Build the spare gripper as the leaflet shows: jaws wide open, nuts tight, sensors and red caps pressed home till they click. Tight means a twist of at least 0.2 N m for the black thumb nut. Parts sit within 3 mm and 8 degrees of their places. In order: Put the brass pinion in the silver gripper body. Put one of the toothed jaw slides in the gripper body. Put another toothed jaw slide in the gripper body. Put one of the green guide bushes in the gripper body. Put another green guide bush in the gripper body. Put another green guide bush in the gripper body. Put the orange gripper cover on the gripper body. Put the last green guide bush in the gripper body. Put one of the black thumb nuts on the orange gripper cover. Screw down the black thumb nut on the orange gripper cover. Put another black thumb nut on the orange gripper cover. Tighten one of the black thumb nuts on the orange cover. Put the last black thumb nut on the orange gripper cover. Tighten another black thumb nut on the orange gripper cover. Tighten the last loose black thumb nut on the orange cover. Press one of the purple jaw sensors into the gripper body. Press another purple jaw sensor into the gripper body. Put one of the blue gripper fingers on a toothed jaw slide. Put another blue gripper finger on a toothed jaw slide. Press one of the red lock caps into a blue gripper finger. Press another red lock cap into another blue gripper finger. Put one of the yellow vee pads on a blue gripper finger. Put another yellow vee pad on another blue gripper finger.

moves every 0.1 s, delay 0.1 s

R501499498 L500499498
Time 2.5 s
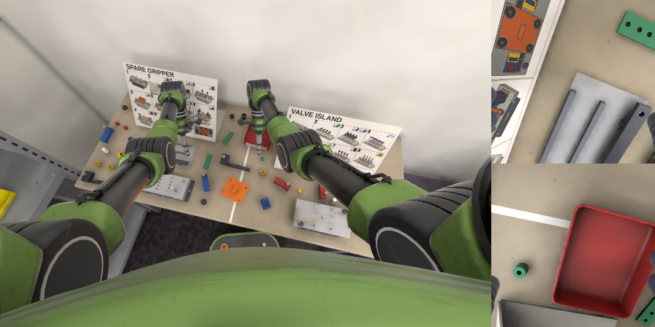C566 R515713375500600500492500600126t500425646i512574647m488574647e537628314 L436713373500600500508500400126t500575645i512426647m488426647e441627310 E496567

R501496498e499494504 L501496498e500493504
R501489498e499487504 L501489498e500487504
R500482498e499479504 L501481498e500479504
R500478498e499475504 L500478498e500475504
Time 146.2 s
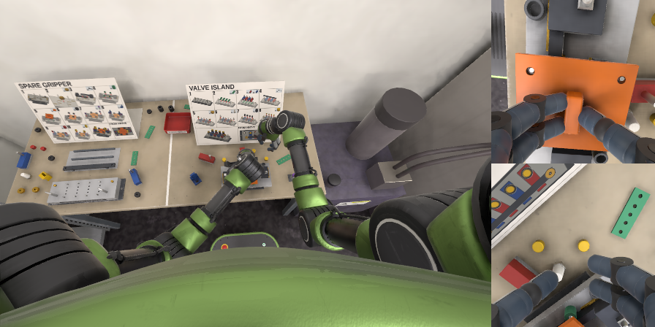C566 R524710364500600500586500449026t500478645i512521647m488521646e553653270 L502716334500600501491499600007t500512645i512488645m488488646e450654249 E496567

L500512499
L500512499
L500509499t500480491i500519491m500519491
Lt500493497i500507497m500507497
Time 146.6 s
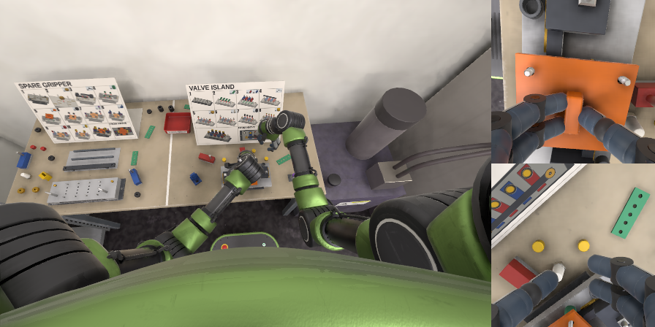C566 R524710364500600500586500449026t500478645i512521647m488521646e553653270 L502719334500600501491499600007t500512645i512488645m488488646e450654249 E496567

Lt500501500i500499500m500499500
Lt500502500i500498500m500498500
Lt500503500i500497500m500497500
Lt500503500i500497500m500497500
Lt500503500i500497500m500497500
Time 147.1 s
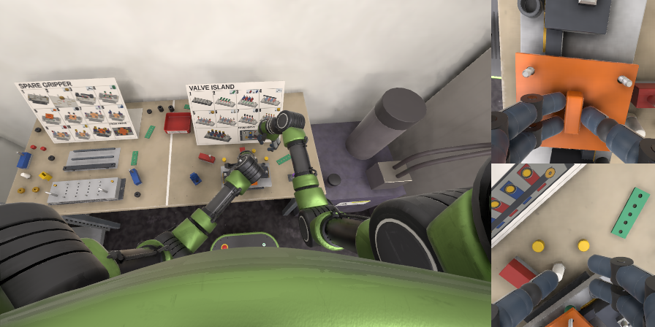C566 R524710364500600500586500449026t500478645i512521647m488521646e553653270 L503720335500600501491499600014t500515645i512485646m488485646e450654249 E496567

Lt500503500m500497500
Lt500503500m500497500
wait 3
R500477499 L499488499i500498500
R500453499 L499477499
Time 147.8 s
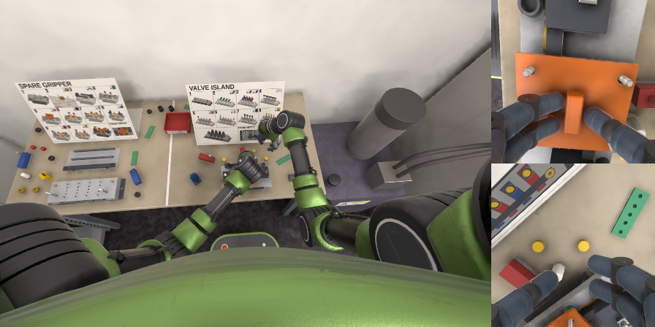C566 R524710364500600500586500449026t500478645i512521647m488521646e553653270 L503720334500600501491499600018t500518645i512483646m488482645e450654249 E496567

R500434499 L500472499499500500500i500499501m500500501
R499429498 L500475499t500501501
R499427498 L500484499
R500428499
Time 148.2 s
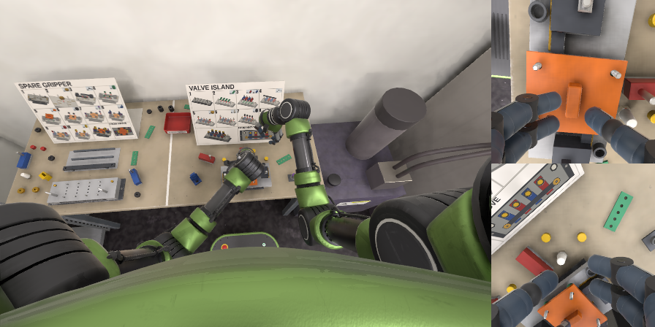C566 R524688364500600500586501449026t500478645i512521647m488521646e553652273 L502711334500600500491499600021t500519645i512481646m488481646e450654249 E496567

R500433500
R500443499 Li500499500
R500462499 L500499499m500499500
L500499499
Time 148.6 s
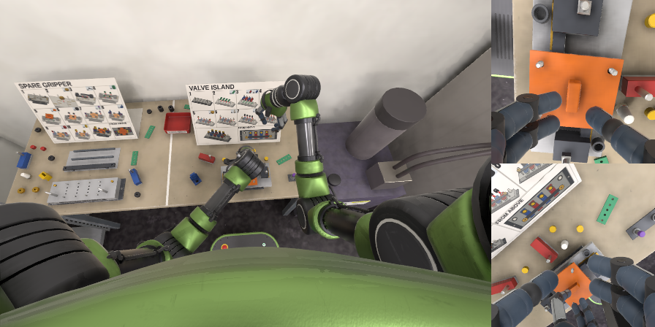C566 R524666364500600500586501449026t500478645i512521647m488521646e552650280 L502710334500600500491500600021t500520646i512481647m488482646e450654249 E496567

hold
hold
hold
hold
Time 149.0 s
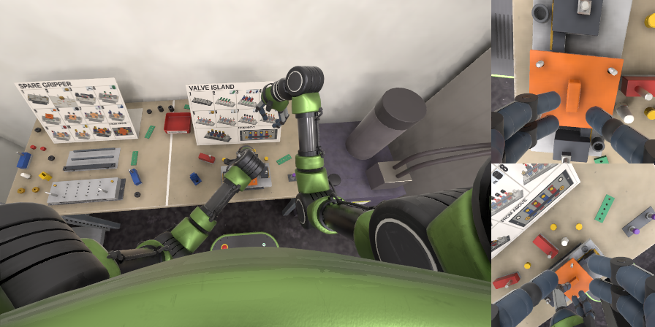C566 R524663364500600500586500449026t500478645i512521647m488521646e552650281 L502710334500600500491500600022t500520646i512481647m488481646e450654249 E496567

hold
R499499499
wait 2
R499500498 B501501500
B502506500
R499500499 B504512500
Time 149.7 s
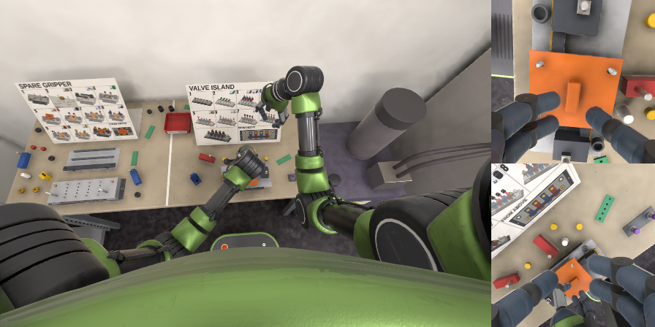C566 R524663364500600500586500449026t500478645i512521647m488521646e551650281 L502710334499600500491500600022t500520646i512481647m488481646e450654249 E496567

B507518500
B509524500
B511530500
B513535500
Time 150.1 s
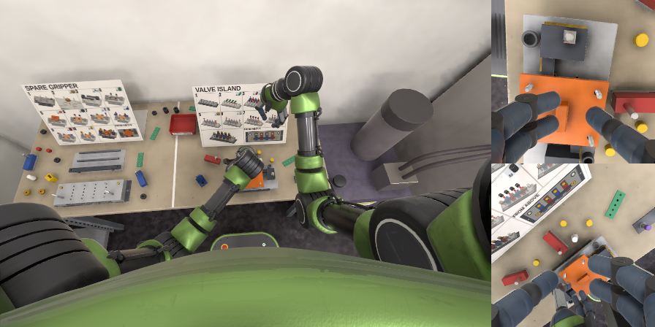C566 R523663365500600500586500449026t500478645i512521647m488521646e550650282 L502710335499600500491500600022t500520646i512481647m488481646e449654249 E496567

B515540499
B517545499
B518550500
B519554500
